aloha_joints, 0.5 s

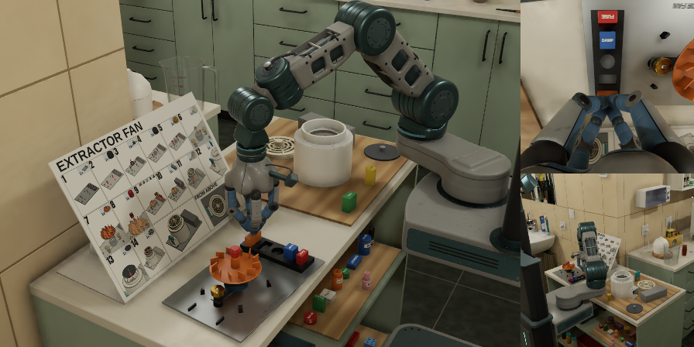R joints 25 -85 37 84 0 59 20, 434 322 63, 0 0 -100, 76 65 0, 0, tips 0 -8 158, 11 0 158, 0 9 157, -11 0 158. Torso joints 523. Base. Camera -175 1287 797, 46 -75 -47, -86 -51 -1
[0.429, -1.485, 0.644, 1.472, 0.007, 1.026, 0.348, 0.00, 0.000, -0.008, 0.158, 0.011, 0.000, 0.158, 0.000, 0.009, 0.157, -0.011, 0.000, 0.158, 0.523, 0.000, 0.000, 0.000]

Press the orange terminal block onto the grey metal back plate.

[0.429, -1.485, 0.651, 1.475, 0.007, 1.015, 0.348, 0.00, 0.000, 0.010, 0.147, -0.015, 0.000, 0.141, 0.000, -0.016, 0.141, 0.016, 0.000, 0.141, 0.523, 0.000, 0.000, 0.000]
